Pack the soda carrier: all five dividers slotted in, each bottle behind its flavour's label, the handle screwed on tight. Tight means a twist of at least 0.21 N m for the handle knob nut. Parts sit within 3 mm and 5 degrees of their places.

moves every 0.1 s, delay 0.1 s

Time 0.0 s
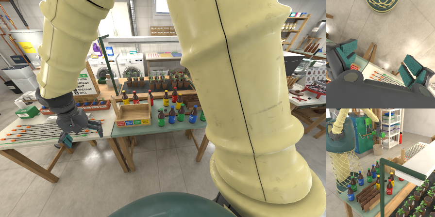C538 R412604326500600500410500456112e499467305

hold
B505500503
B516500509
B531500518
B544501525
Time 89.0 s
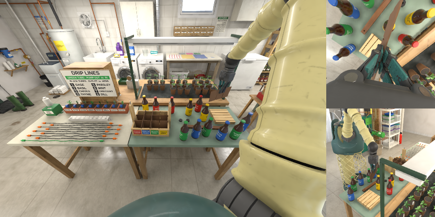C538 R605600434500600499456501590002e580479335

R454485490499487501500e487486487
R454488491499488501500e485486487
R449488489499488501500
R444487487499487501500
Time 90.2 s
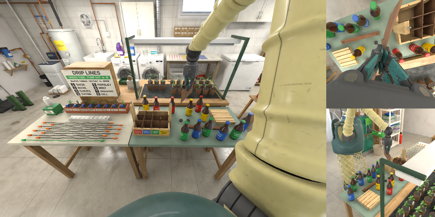C538 R534588420500600496413502549002e556466323

R446500493499488502500
R446505494499488502500e485504506
R448512493499488501500e484506510
R450520493500488501500
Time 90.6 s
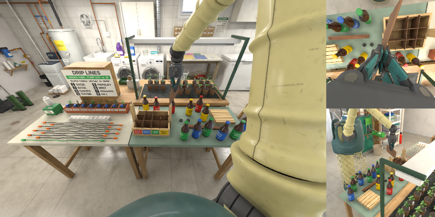C538 R511592417500600494406502533002e547467326

R455530495500488502500
R463540496500487502500
R474547497500487502500
R482551498500488501500
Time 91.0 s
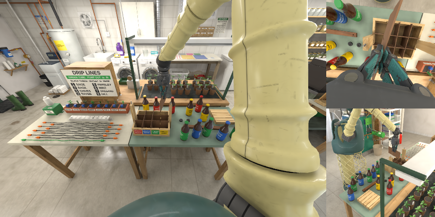C538 R497607415500600494401501516002e539474335

R489553498500489501500
R494551498500490501500e498525529
R499540499500494501500e501520523
R501525500
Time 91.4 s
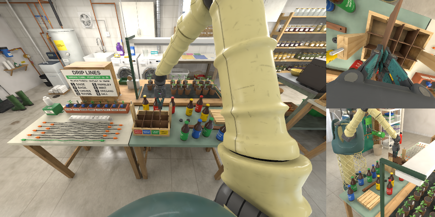C539 R494628414500600493400500503002e536483346

R501513500
R500507499
hold
hold
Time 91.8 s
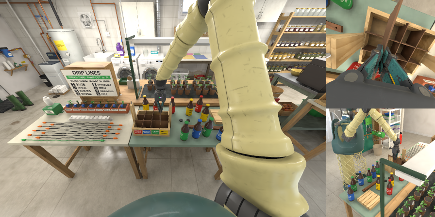C538 R494632415499600494400500503002e536485348

hold
hold
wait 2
R499499500
hold
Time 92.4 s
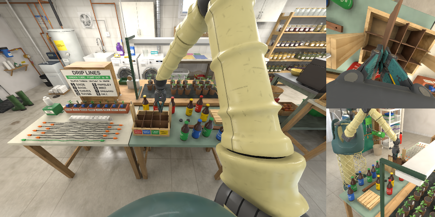C538 R494632415499600494400500503002e535485348

hold
hold
R499500500
R498501500499500500500
R497505500
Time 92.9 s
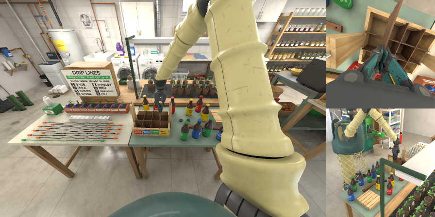C538 R493632415499600493400500503002e535486349

R498510500
R500516500
R501520499
R501518499
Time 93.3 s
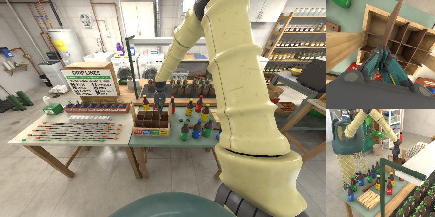C538 R493638415500600493400500503002e533489352

R500514500
R500507500
hold
hold
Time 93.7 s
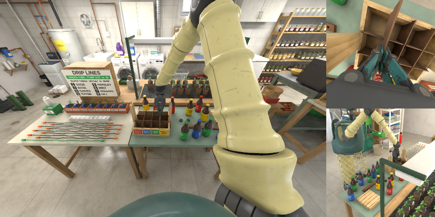C538 R493642415499600493400500503002e533491354

R500505499
R500510499
R500511500
R500509501502500500500
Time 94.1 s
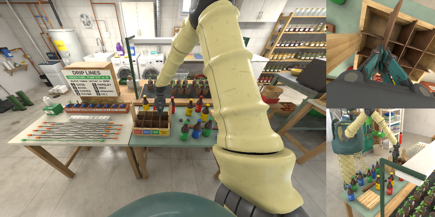C538 R493645415499600493400500503002e532493355

R500509498504500500500
R499510496506500500500
R499513497505500500500
R500517498
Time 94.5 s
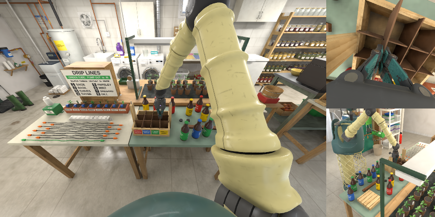C538 R493650414499600499400499503002e528494355

R501519499
R501517500
R500509500
R500503499
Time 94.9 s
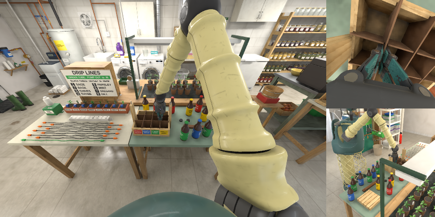C539 R493657414499600499400499503002e526498358

hold
hold
R500500500500500500514
R500500500500500500512
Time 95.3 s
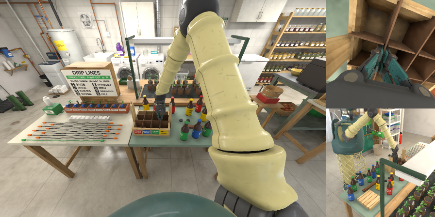C538 R493657414499600500400499503002e526498358

hold
hold
hold
hold
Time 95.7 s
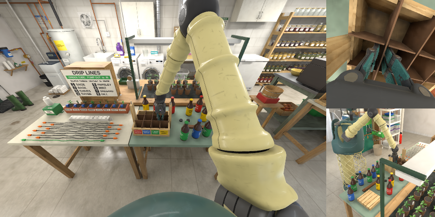C538 R493657414499600500400499503018e526498358

hold
R500489499
R500476500500502500500
R499464501500513500500
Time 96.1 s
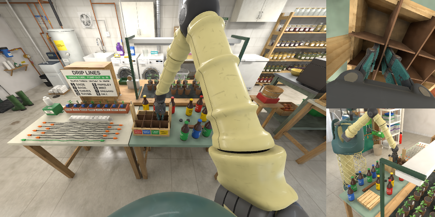C539 R493653414499600500400499504018e527495356

R498456502500524499500e495474475
R497453506500529499500e491475473
R496454511500531500532e486479474
R494459520499531500500e481487481
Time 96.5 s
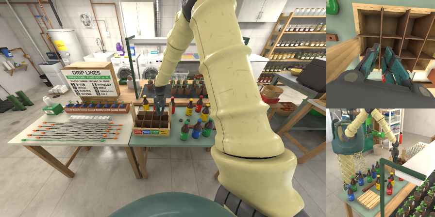C538 R492633417499600501410499543019e523484344

R492466528499531500500e478497490
R489478539500531499500e474509501
R487489544500531499500e471519510
R487496546500531500500e471526515
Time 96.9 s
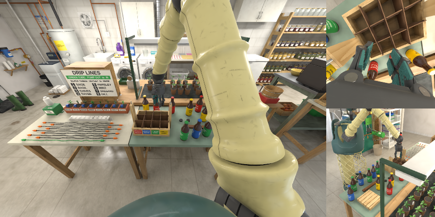C538 R489623430500600500435500576050e512487344

R488497548500531500500e472529517
R491495547500530500500
R493493545501530500500
R495499538501527500500
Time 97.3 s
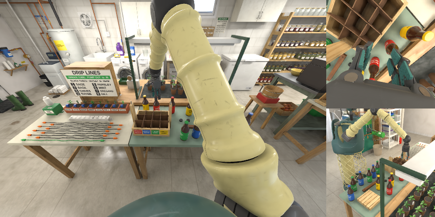C538 R484621450500600499476501597050e502500351

R496507528501521500500
R498514515501513500500
R500515505
R501511499501501500500
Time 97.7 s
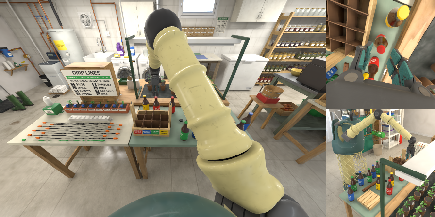C539 R483624460500600499503501600050e498508356

R500506498
hold
hold
hold
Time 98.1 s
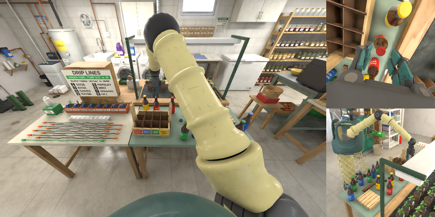C538 R483626460500600500503500600050e498509357

hold
R500508500
R500517500
R500520500
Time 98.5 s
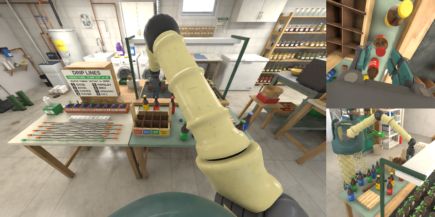C538 R483630460500600500503500600050e498511358

R501516500
R501509499
hold
hold
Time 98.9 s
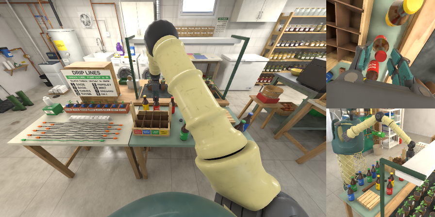C538 R483635460500600500503500600050e497513359

R499499500500500500460
R500499500500500500460
R500500500500500500460
R500500500500500500468
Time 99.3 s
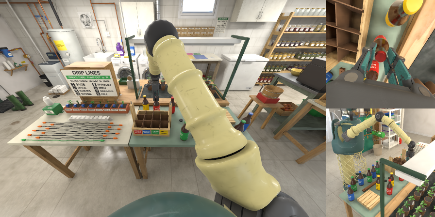C538 R483635460500600500503500600027e497513359

hold
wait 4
R500488500
R499475499
R497459497
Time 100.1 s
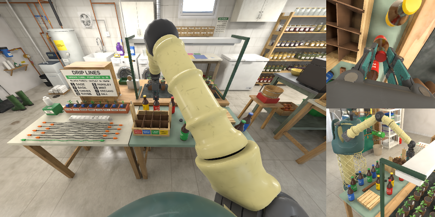C539 R483630459500600499503501600027e498510357

R495449492
R492448486
R487453478
R482466468
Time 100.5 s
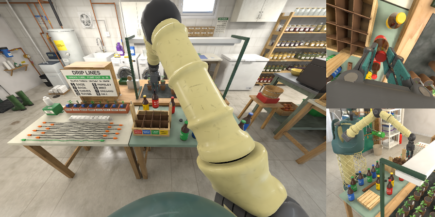C539 R479609453500600500503500600027e497499348

R477477461
R475488456
R475495454
R476498454
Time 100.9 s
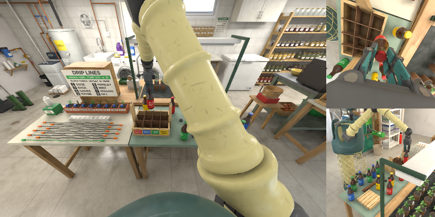C538 R468605434500600500503500600027e490488333

R477498453
R477497452e497481471
R477496452e504480474
R478495453e508480476
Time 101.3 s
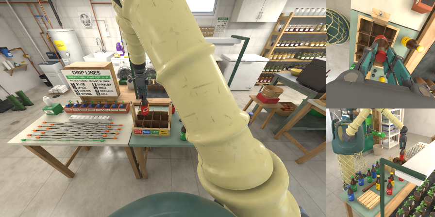C538 R460605416500600501503499600027e487480319

R479496455e508482477
R481496462e507486482
R485499471e511490491
R492503484e509496501
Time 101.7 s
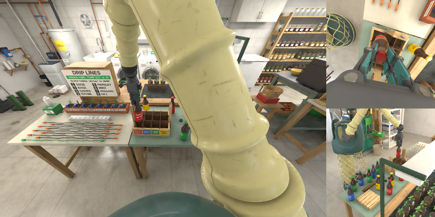C538 R452604400500600500503500600027e491474312

R498507495
R501506500
R500503500
hold
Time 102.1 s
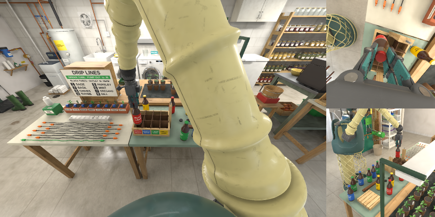C539 R451607398500600500503500600027e491474313

hold
R500498500
hold
R500499500
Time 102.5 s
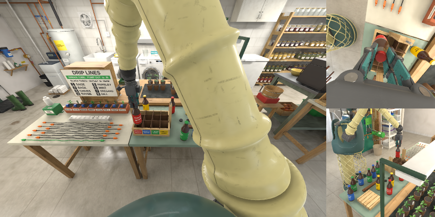C538 R451607398500600500503500600027e491474313

R499501500
R499505500
R499509500
R500512499
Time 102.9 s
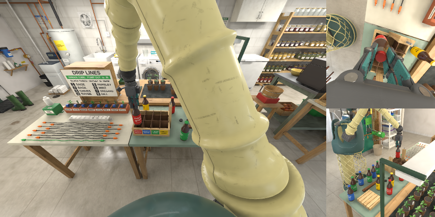C538 R451610398500600500503500600027e490476314

R501517499
R501523499
R500531499
R500535499
